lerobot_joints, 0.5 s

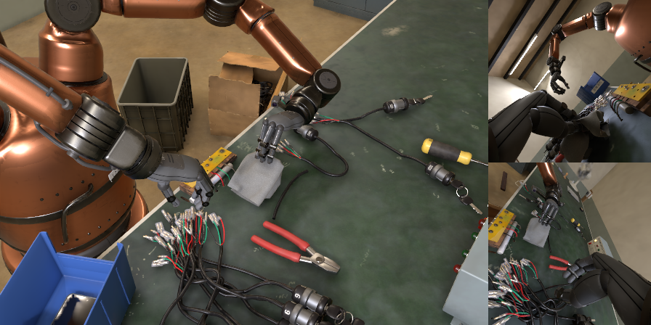R joints -8 37 3 107 18 15 -65, 503 -16 163, 0 -1 -100, 58 81 0, 20, tips 13 23 104, 17 55 105, 3 56 106, -11 56 102. L joints 57 78 48 64 8 82 -120, 477 224 62, 0 -74 -68, 0 68 -74, 0, tips 11 -29 106, 18 -40 105, 4 -41 106, -11 -38 102. Torso joints 79. Camera 933 -371 755, -47 55 -69, 79 61 -5
{"right_j1.pos": -7.7, "right_j2.pos": 36.8, "right_j3.pos": 3.4, "right_j4.pos": 106.5, "right_j5.pos": 18.3, "right_j6.pos": 15.0, "right_j7.pos": -65.1, "right_grip.pos": 25, "right_thumb_x.pos": 12.7, "right_thumb_y.pos": 23.0, "right_thumb_z.pos": 104.5, "right_index_x.pos": 17.5, "right_index_y.pos": 55.2, "right_index_z.pos": 105.0, "right_middle_x.pos": 3.3, "right_middle_y.pos": 55.9, "right_middle_z.pos": 105.7, "right_ring_x.pos": -10.6, "right_ring_y.pos": 56.1, "right_ring_z.pos": 102.1, "left_j1.pos": 56.7, "left_j2.pos": 78.5, "left_j3.pos": 47.5, "left_j4.pos": 64.4, "left_j5.pos": 7.8, "left_j6.pos": 82.0, "left_j7.pos": -120.0, "left_grip.pos": 0, "left_thumb_x.pos": 11.3, "left_thumb_y.pos": -29.3, "left_thumb_z.pos": 105.5, "left_index_x.pos": 18.1, "left_index_y.pos": -39.9, "left_index_z.pos": 104.8, "left_middle_x.pos": 4.2, "left_middle_y.pos": -40.6, "left_middle_z.pos": 106.3, "left_ring_x.pos": -10.8, "left_ring_y.pos": -38.4, "left_ring_z.pos": 102.4, "t1.pos": 78.6}

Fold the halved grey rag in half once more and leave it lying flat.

{"right_j1.pos": -7.6, "right_j2.pos": 36.8, "right_j3.pos": 3.4, "right_j4.pos": 106.5, "right_j5.pos": 18.3, "right_j6.pos": 15.0, "right_j7.pos": -65.1, "right_grip.pos": 25, "right_thumb_x.pos": 12.6, "right_thumb_y.pos": 23.1, "right_thumb_z.pos": 104.5, "right_index_x.pos": 17.7, "right_index_y.pos": 55.7, "right_index_z.pos": 104.6, "right_middle_x.pos": 3.3, "right_middle_y.pos": 55.6, "right_middle_z.pos": 105.2, "right_ring_x.pos": -10.6, "right_ring_y.pos": 56.0, "right_ring_z.pos": 102.4, "left_j1.pos": 56.7, "left_j2.pos": 69.7, "left_j3.pos": 47.9, "left_j4.pos": 73.4, "left_j5.pos": 7.3, "left_j6.pos": 75.5, "left_j7.pos": -116.6, "left_grip.pos": 0, "left_thumb_x.pos": 14.2, "left_thumb_y.pos": -51.3, "left_thumb_z.pos": 97.6, "left_index_x.pos": 15.9, "left_index_y.pos": -29.0, "left_index_z.pos": 99.9, "left_middle_x.pos": 3.7, "left_middle_y.pos": -33.8, "left_middle_z.pos": 102.9, "left_ring_x.pos": -10.8, "left_ring_y.pos": -39.1, "left_ring_z.pos": 102.2, "t1.pos": 78.6}
